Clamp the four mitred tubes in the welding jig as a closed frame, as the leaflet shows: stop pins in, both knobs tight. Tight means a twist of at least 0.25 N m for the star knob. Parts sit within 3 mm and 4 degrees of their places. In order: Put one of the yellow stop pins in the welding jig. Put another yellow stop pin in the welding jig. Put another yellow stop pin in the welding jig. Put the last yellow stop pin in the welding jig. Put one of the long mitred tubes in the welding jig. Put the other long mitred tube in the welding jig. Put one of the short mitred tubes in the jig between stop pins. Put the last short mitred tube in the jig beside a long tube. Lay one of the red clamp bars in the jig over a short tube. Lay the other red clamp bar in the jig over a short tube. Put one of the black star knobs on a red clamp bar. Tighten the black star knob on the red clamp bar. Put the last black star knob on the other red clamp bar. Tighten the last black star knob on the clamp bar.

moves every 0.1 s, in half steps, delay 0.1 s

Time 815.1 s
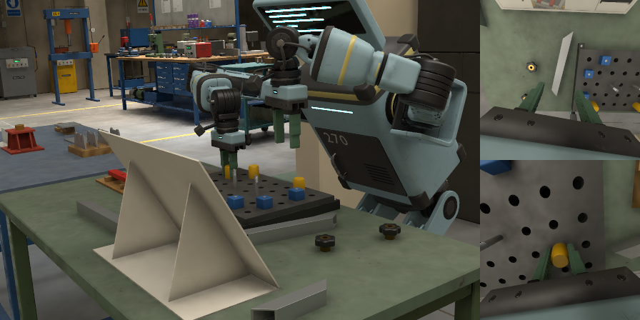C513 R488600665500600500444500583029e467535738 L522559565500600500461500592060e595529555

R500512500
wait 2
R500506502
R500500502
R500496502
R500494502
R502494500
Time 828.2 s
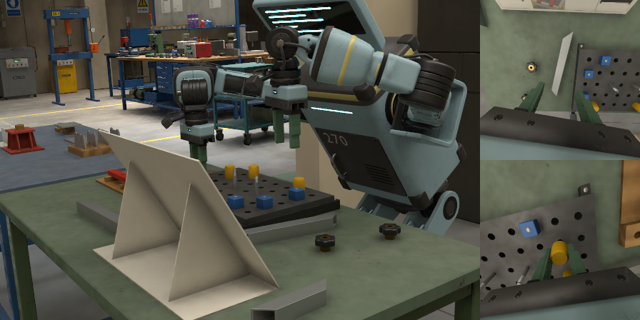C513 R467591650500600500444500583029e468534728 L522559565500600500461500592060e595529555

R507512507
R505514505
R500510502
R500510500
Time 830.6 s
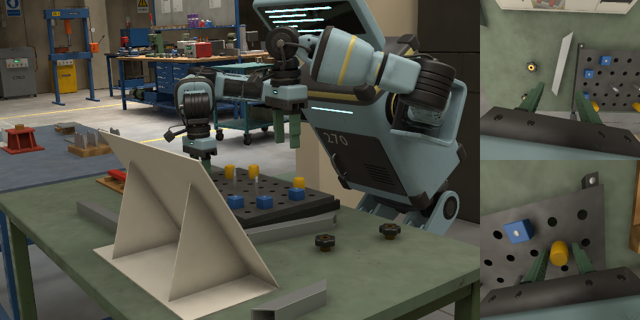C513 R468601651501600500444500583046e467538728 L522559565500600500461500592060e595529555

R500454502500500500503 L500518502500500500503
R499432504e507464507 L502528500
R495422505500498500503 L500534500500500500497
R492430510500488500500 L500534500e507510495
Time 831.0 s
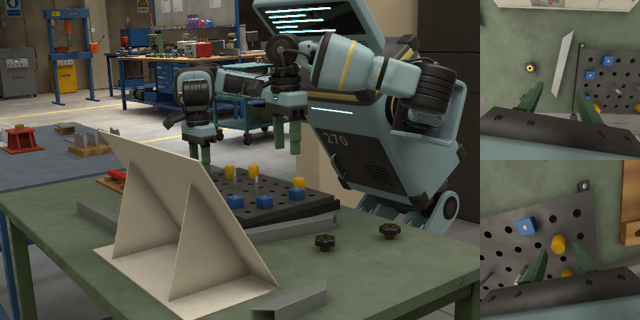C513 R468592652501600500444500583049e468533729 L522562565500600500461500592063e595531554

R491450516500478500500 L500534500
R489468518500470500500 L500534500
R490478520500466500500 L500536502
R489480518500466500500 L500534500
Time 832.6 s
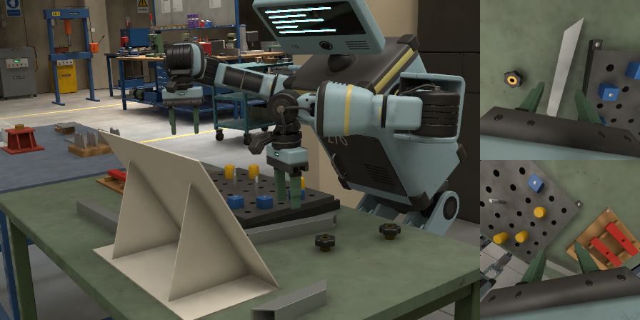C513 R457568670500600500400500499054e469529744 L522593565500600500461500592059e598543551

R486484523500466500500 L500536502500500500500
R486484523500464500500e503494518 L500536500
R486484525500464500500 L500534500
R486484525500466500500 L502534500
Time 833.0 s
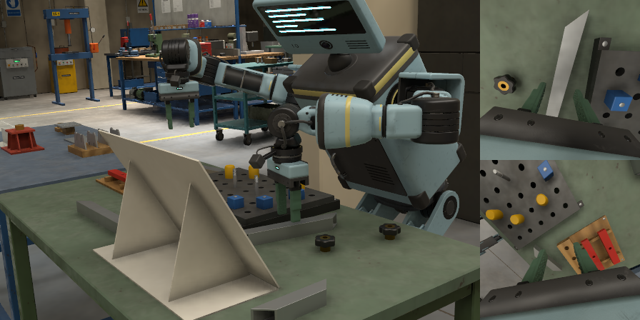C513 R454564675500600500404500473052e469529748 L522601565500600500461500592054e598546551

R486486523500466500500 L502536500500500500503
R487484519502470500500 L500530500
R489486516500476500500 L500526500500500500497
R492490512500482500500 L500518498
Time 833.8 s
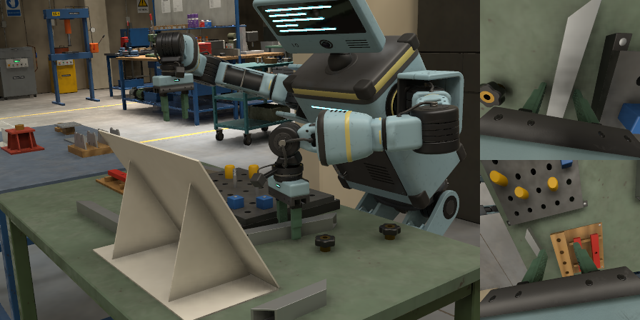C513 R450560682501600500417500444052e470529752 L522611565500600500461500592052e598551551

L500500500500500500460
L500500500500500500460
L500500500500500500460
L500500500500500500469
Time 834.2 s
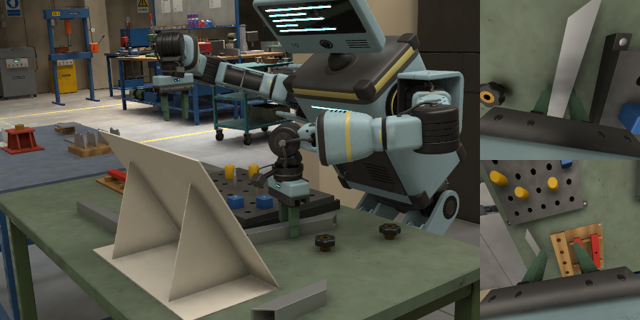C513 R450560682501600500417500444052e470529752 L522611565500600500461500592031e598551551

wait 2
R500500500500498500500 L500482500
L498460500
L496430501e500468500
Re502496500 L498412502
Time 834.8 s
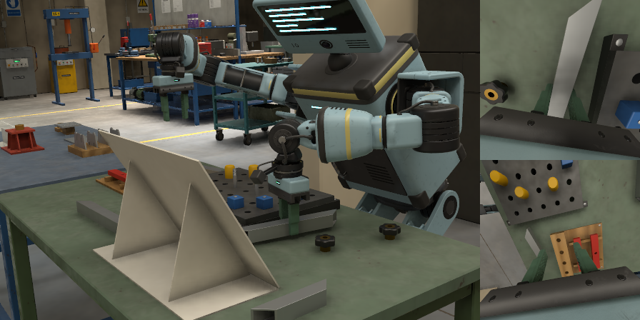C513 R450560681501600500417500443052e470529752 L522607565500600500461500592030e598550551

L499406504
L497412507
L499436518500508500500
L496452531500518500500
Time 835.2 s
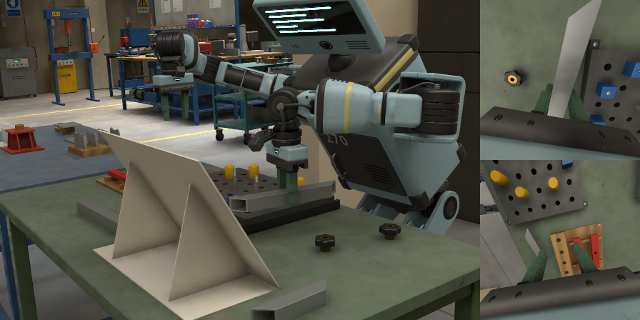C513 R450559681500600500418500443052e470528752 L522591566500600500461500592030e597541551

L496474545500526500500
L495488552500530500500
L494494552500530500500
L491494551500530500500
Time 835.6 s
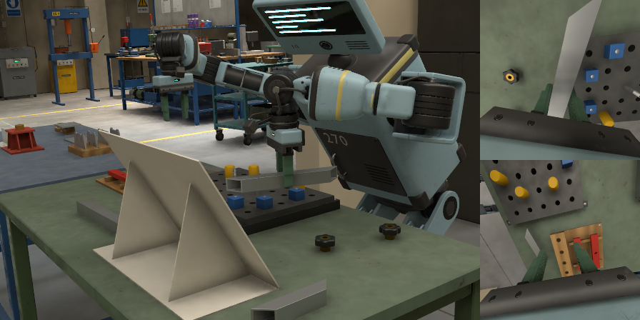C513 R450560681501600500418500443052e470528752 L521583575500600500478500598030e594539553

L494494554500530500500
L494496556500530500500e476492511
L494496556500530500500
L492496556500530500500
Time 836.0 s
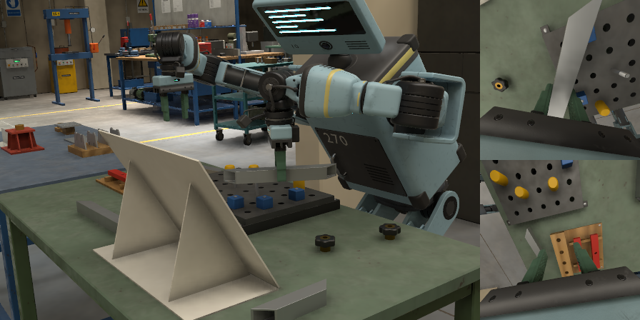C513 R450560681501600500418500443052e470528752 L519583586500600499501501600030e589538555

L494498556500530500500
L494496554502530500500
L494494556502530500500
L494494554500528500500e471490518
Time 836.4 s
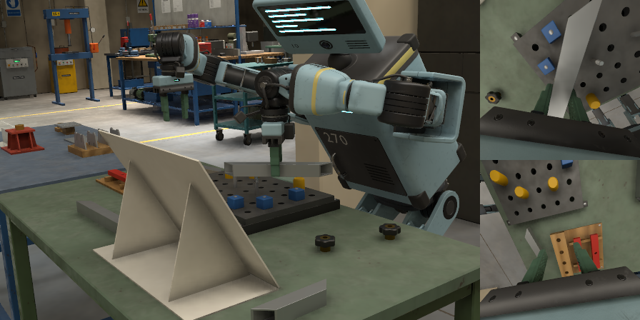C513 R450560681501600500418500443052e470528752 L518583598500600500524500597030e583538558

L494496556500530500500
L494496554500530500500
L492496554500530500500
L490496555500530500500
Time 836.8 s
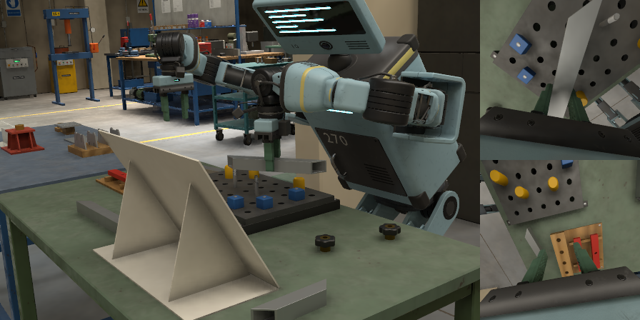C513 R450560681501600500418500443052e470528752 L517583609500600500543500590030e576537562

L490496557500530500500
L492496556500530500500e468492526
L494496556500530500500
L494496554500530500500
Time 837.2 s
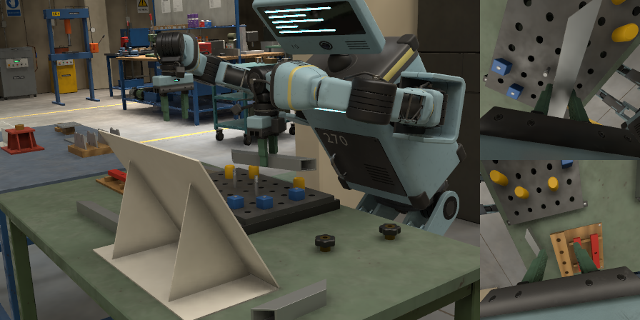C513 R450560681501600500418500443052e470529752 L514583622500600500564500577030e568537567

L492496552500530502500
L493502548500528502500
L496516535500520500500
L498530523500510500500
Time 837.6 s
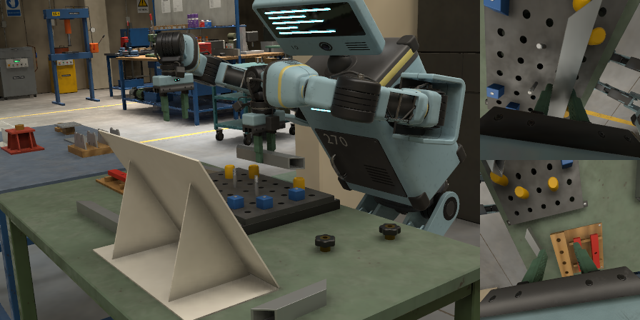C513 R450560681501600500418500443052e470529752 L513583634499600499580501560030e561537574

L500532510
L502524502
L502510500
hold
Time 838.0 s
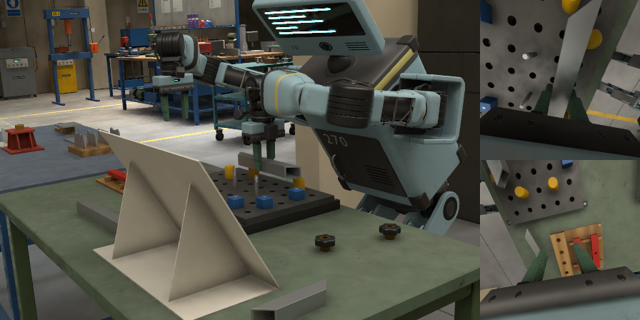C513 R450560681501600500418500443052e470529752 L513590636499600499582501557030e559541575

L500498500
hold
L500496500
hold
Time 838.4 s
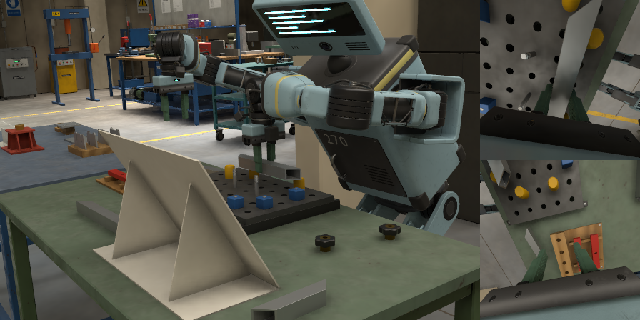C513 R450560681501600500418500443052e470529752 L513591636500600500582501557030e559541575

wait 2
L502504500500502500500
L506512497
L506518497
L504522499500500498500
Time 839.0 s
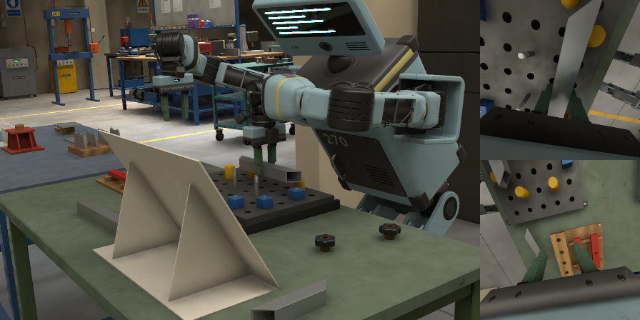C513 R450560681501600500418500443052e470529752 L513593636499600500583501556030e559542574

L502522502
L500522502
L500518502
L500514502
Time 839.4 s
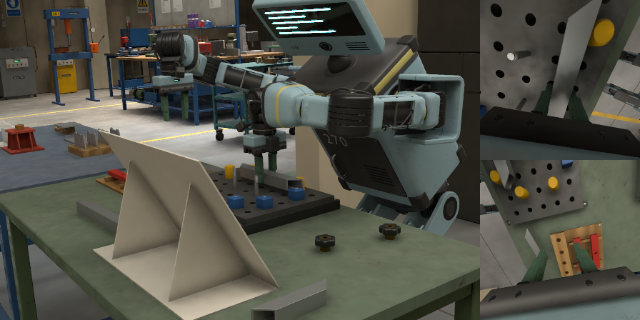C513 R450560681501600500418500443052e470529752 L513598636500600499583500556030e559545574

L500508500
L500504500
hold
hold
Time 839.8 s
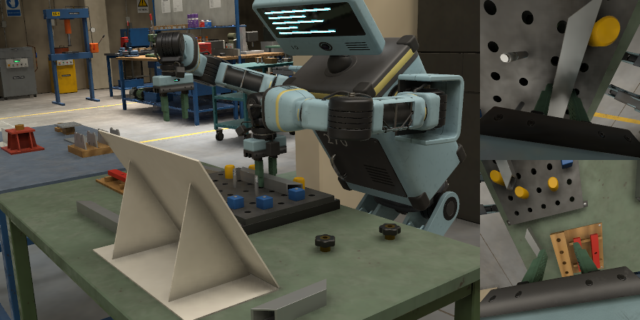C513 R450560681501600500418500443052e470529752 L513601636500600500583500556030e559547574

hold
L502500500498500500516
hold
hold
hold
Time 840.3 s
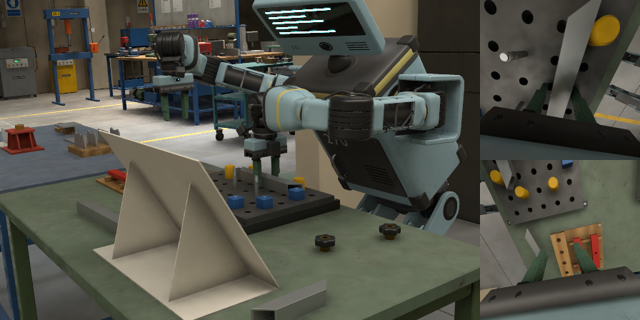C513 R450560682501600500418500443052e470529752 L514600636499600499583501556046e559547574

hold
hold
R495504493 L500476500
R489508486 L500448500502500500500
R486510480 L500424498e506454501
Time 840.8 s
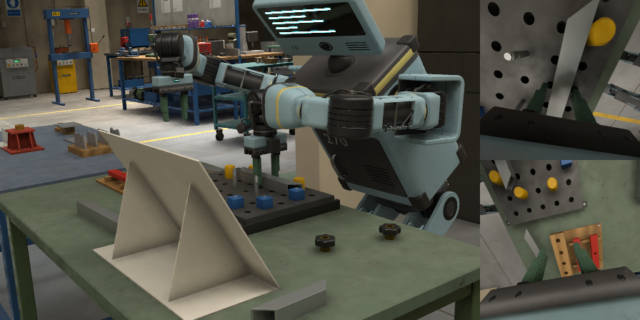C513 R449560680501600500418500443052e470529751 L514597636500600499583501556046e559546574

R483514477500500500504 L500412492500498500500
R481514473 L505422473500490500500
R481516473500500502497 L513446449502480498504
R482514471 L518470423502470498500
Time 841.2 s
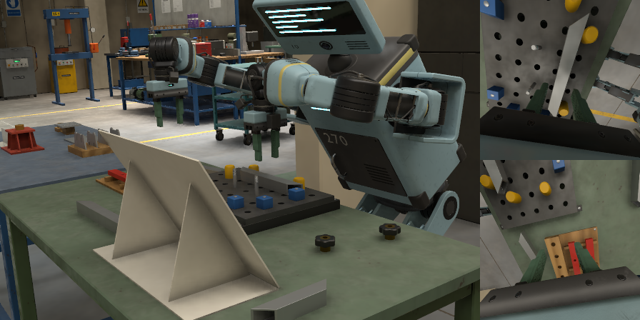C513 R446563676501600500418501443056e469529746 L514582634500600500581500558046e561537573

R483514473 L521490408500466500500
R483514475500498500500 L525498404498464500500
R483514475 L525500406500464500500e569500454
R483514475 L523498408500464500500
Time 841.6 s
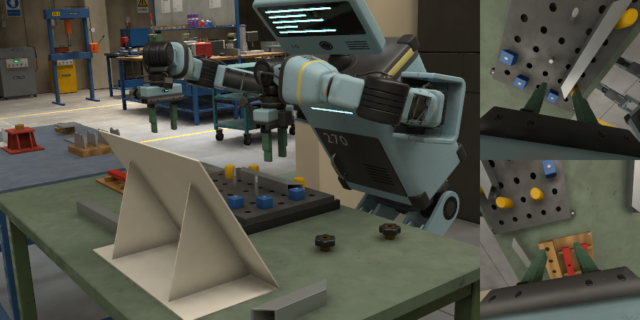C513 R442566669500600500418500443053e468530740 L519578613500600500562500578050e574537563

R483514475500500500504 L519498407500464500503
R481516475 L519498405500464498500
R481516473 L519500405498464498500
R483516473500498502500 L521500405498464500496
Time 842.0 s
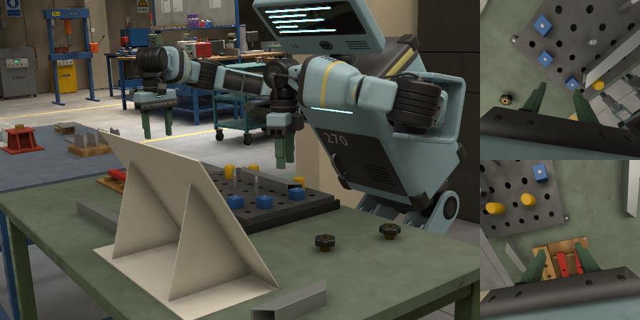C513 R438569665501600500418501443057e468532733 L523577595500600501542499591053e588538555

R483514473 L523500406500464500500e557504481
R483514473 L523500404500462500500
R481516473500500500503 L520500403498462500500
R483516473 L519502407498464500500
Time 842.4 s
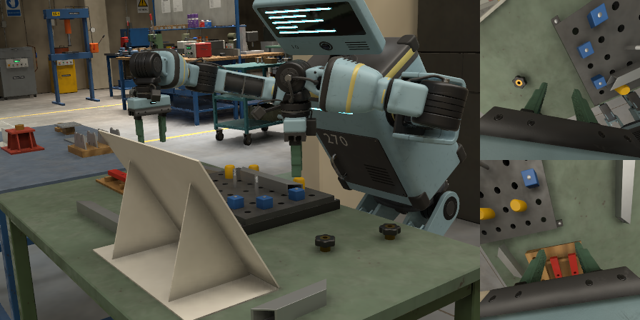C513 R435572659500600501419500442057e468533726 L528577574500600501515499599049e600539551

R483516475500500500496 L519502409500464498500
R483514475 L521500406500464498505e530498496
R481516473e507500464 L521500405498464500500
R483514473500498502506 L522498402498464500500e520502496
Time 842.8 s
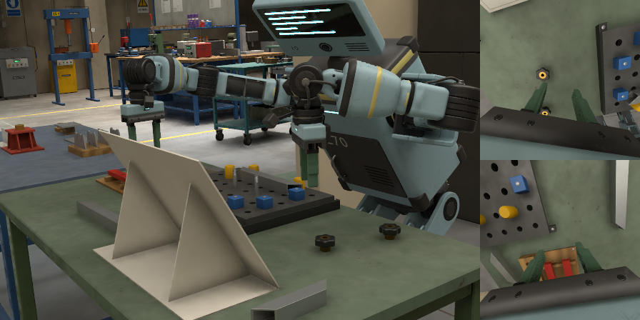C513 R430577652501600501419501442060e469535718 L534578551501600500484500599054e607540550

R483510473 L520498403500464500500
R483520475 L523506404500464500500
R481512473 L519500407498464500500
R483512477 L519502419498468500500
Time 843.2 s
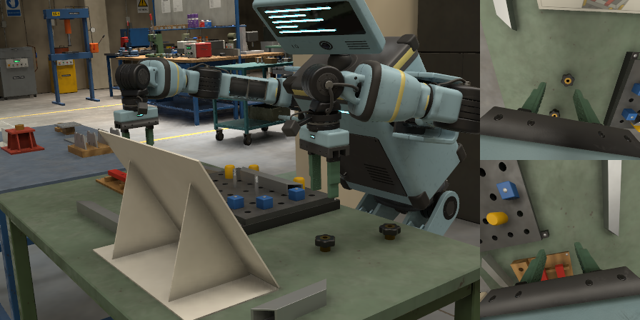C513 R426579646500600501419500441056e471536709 L538578530500600501458499591054e610541549

R488512480 L516502432498474500503
R491508485 L511500451498482500500
R494504491 L507500470500490500495e492492501
L503500485500494500500
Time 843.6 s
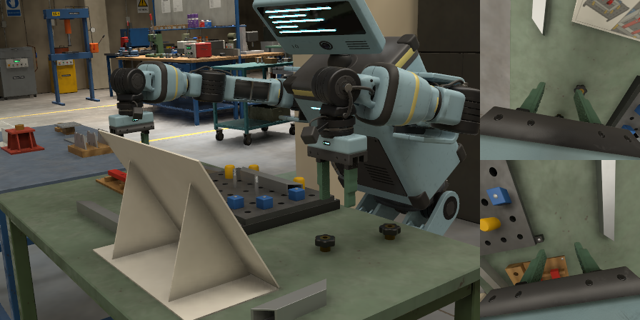C513 R424581642500600501419500441056e475538699 L541578517500600501443500582056e609541549

R500500498
hold
hold
hold
B503502500
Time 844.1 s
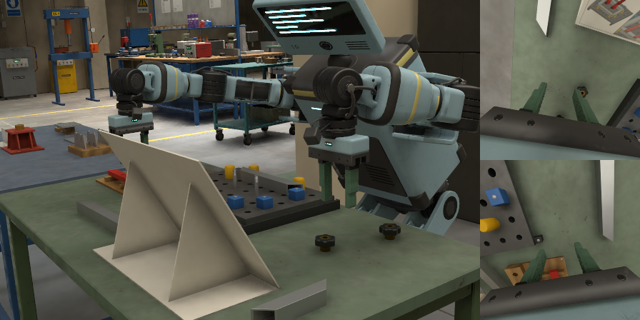C513 R424581642500600501419500441056e476538698 L542578516500600500441500581051e609540549

B513508500
L499502496 B526516500
B538523500
B546527500
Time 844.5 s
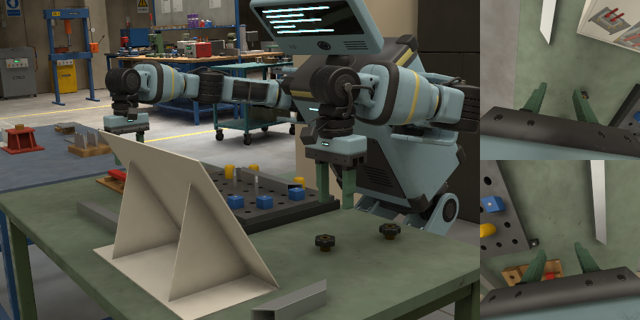C513 R422581637499600500419500441056e473538692 L540577511500600500441500581051e606540544

B549529500
R498500500 B546528499
B539524499
B527517500
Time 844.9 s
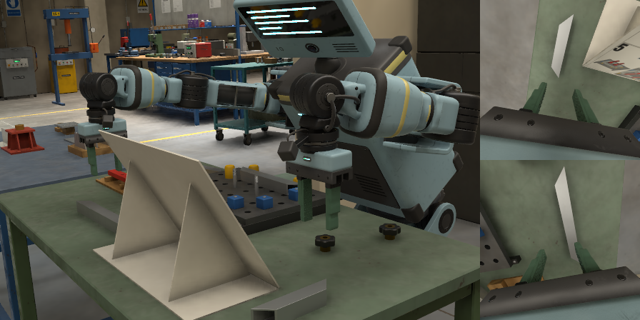C513 R410582612500600501419500441056e463538671 L528578486500600501441500581051e596540522

B514508500
L501494508498500500500
hold
hold
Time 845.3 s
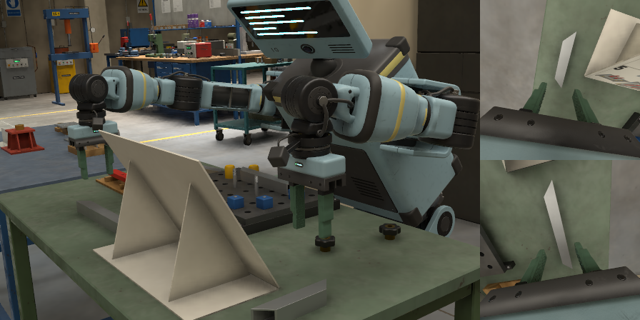C513 R407581607500600501419500441056e459538662 L525578480500600500441500581051e592540514

hold
hold
hold
hold
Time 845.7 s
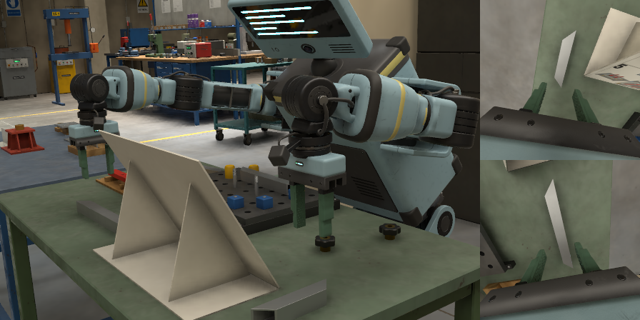C513 R407581607500600501419500441056e459538663 L525578481500600500441500581051e592540514

R500514500 L495514497
R500530498500500500503 L490532492
R499544496 L484550489
R499552496500498500494 L481558485
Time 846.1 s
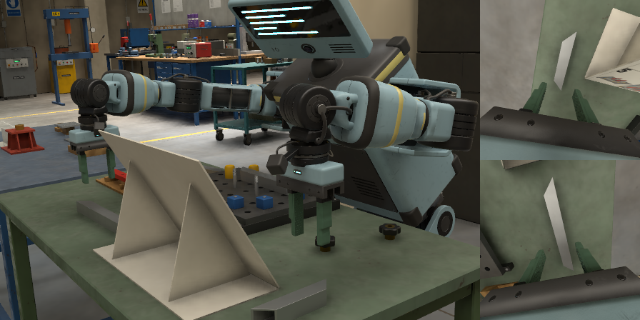C513 R407586607500600501419500441059e459539664 L524583479500600500441500581051e591542514

R499558496 L481564485
R499562496 L481566485
R499560496498500498500 L486566488
R500558498 L489564494
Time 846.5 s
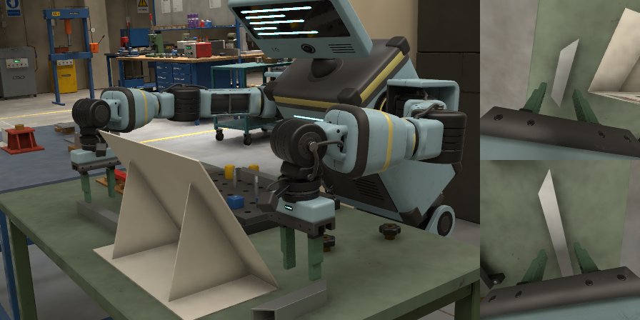C513 R407598606500600501420500441053e458546664 L519597476500600500441500581051e586547514

R500552500500500500500 L495556497e494518499
R500544500 L498550498
R500530498 L500536498
R500520500 L500522500
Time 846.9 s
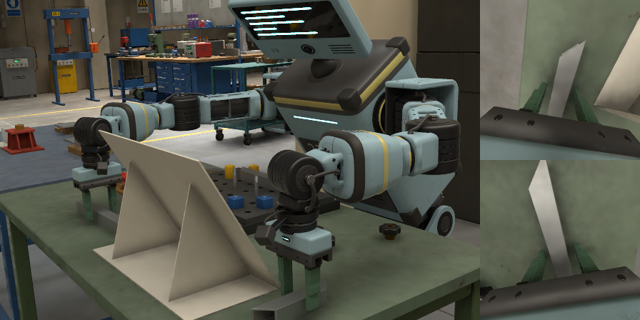C513 R407609606500600500420500441053e457552664 L518608476500600500441500581051e585552515

R500510500 L500510500
R500504500 L500504500500498500500
hold
hold
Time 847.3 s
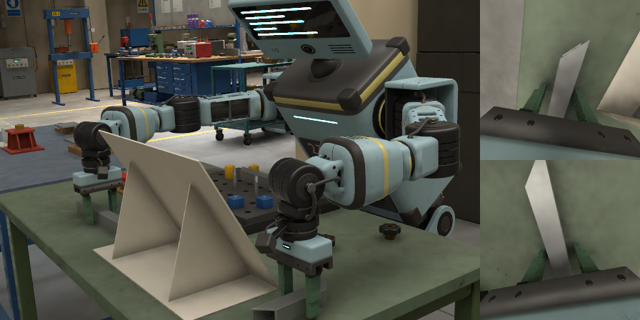C513 R407611606500600500420500441053e457554664 L518611475500600500440500580051e585553515

R500500500500500500460 L500500502500500500460
R500500500500500500460 L500500502500500500460
R500500500500500500460 L502500500500500500460
R500500500500500500466 L500500498500500500465
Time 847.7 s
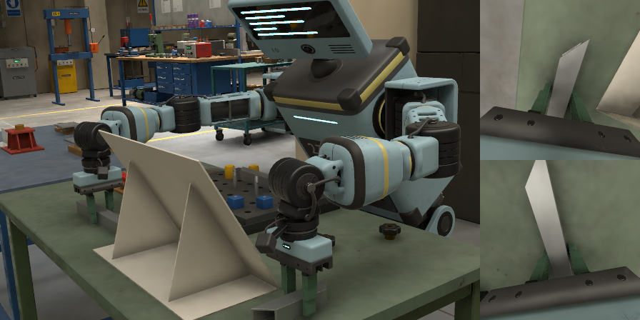C513 R407611606500600500420500441030e457554664 L518610476500600500440500580030e585553515

hold
L500500500
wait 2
R500478500 L500482500
R500452500e502468500 L502462502
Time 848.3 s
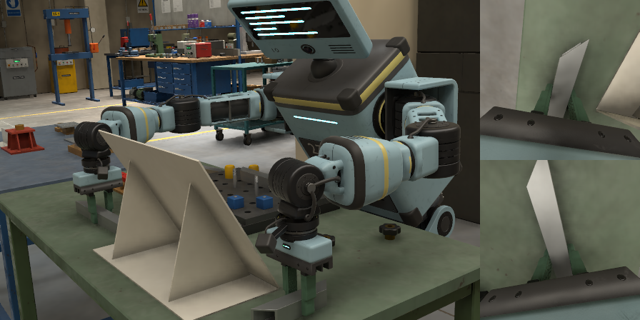C513 R407611606500600500420501441030e457554664 L519610476500600500440500580030e585553515

R504420501 L503440504
R513404504 L505426505
R529416513 L512428510
R545434522500502500500 L519434515500502500500
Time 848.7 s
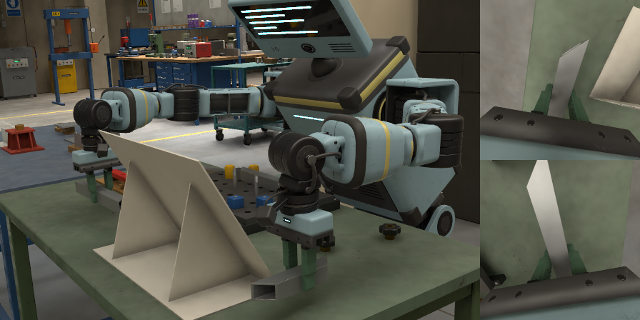C513 R408597606500600500420500441030e457546666 L519600476500600500441500580030e586549515

R560452527500504500500e478472577 L529444523
R575460531 L539448535500504500500
R575468533500502498500 L544456539e558484493
R566470528500502498500 L539464535500504500500
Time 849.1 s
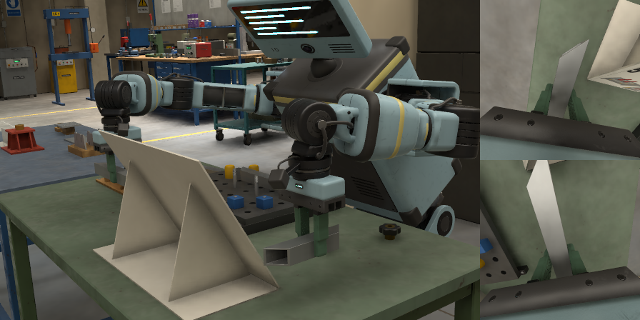C513 R422586612499600500418500442030e452540681 L526586482500600500442500582030e594545513

R551476521 L528476527
R537484515500502500500e499488527 L518484519
R522490510 L510490510
hold
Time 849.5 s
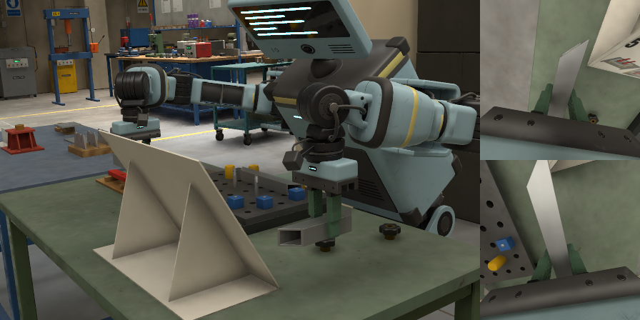C513 R432582617499600500417500444030e451538691 L531582487501600500443501582030e602544513

hold
hold
L502498500
B496497500
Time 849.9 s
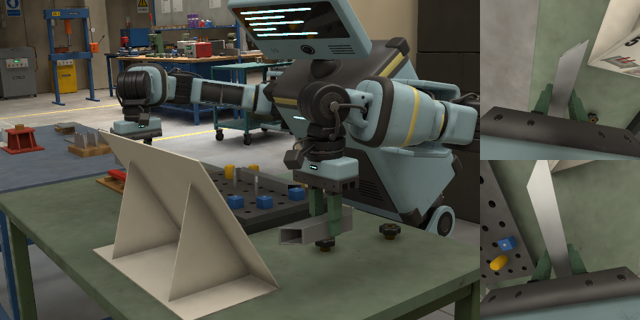C513 R433582617500600500417500444030e451537691 L532582488501600500443500582030e602544513

B486491500
B473484500
B461477500
B453472500
